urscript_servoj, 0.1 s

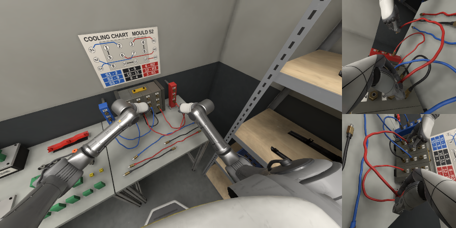R joints 12 22 -8 112 26 -67 -49, 650 -306 119, 51 -30 -80, 53 85 2, 0, tips 18 39 122, 19 61 124, 7 48 69, -11 46 61. L joints 44 21 -49 91 35 -54 -26, 718 -22 133, 50 5 -87, -20 98 -5, 0, tips 18 -40 123, 19 -61 124, 7 -49 68, -11 -46 61. Torso joints 875. Base. Camera 132 -27 714, 65 -22 -73, -32 -95 0
servoj([0.2025, 0.3911, -0.1397, 1.9617, 0.4595, -1.1677, -0.8563]) # right
rq_move(255) # right
set_thumb([0.018, 0.039, 0.122]) # right
set_index([0.019, 0.061, 0.124]) # right
set_middle([0.007, 0.048, 0.069]) # right
set_ring([-0.011, 0.046, 0.061]) # right
servoj([0.7633, 0.3618, -0.8504, 1.5903, 0.6094, -0.9351, -0.4472]) # left
rq_move(255) # left
set_thumb([0.018, -0.040, 0.123]) # left
set_index([0.019, -0.061, 0.124]) # left
set_middle([0.007, -0.049, 0.068]) # left
set_ring([-0.011, -0.046, 0.061]) # left
set_torso([0.875])
set_base([0.000, 0.000, 0.0000])

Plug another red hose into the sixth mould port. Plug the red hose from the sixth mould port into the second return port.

servoj([0.3344, 0.3430, -0.0693, 1.7923, 0.7150, -1.1968, -1.1886]) # right
set_thumb([0.019, 0.049, 0.119]) # right
set_index([0.021, 0.051, 0.119]) # right
servoj([0.7625, 0.3622, -0.8503, 1.5912, 0.6098, -0.9350, -0.4472]) # left
set_thumb([0.018, -0.046, 0.120]) # left
set_index([0.020, -0.054, 0.121]) # left
set_ring([-0.011, -0.046, 0.060]) # left
set_base([0.000, 0.000, -0.0001])
